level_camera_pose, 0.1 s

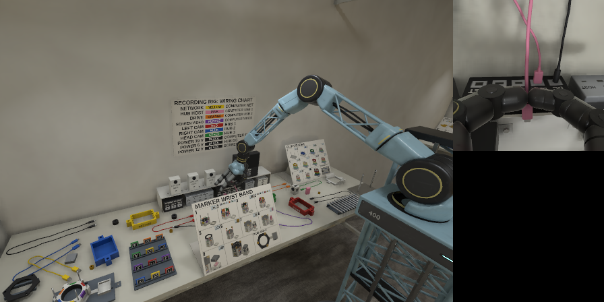R 78 719 1171, -19 98 7, -87 -13 -47, 0, tips 0 -13 158, 30 103 173, 0 9 161, -30 107 171. Base. Camera 1636, 2 39 92, 100 -5 0
R520680543481598507413487453000t500500500i500500500m500500500r500500500 B500500500

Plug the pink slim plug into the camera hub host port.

R510676538484599506413489452001t500507496i500496502m500488493r500502498
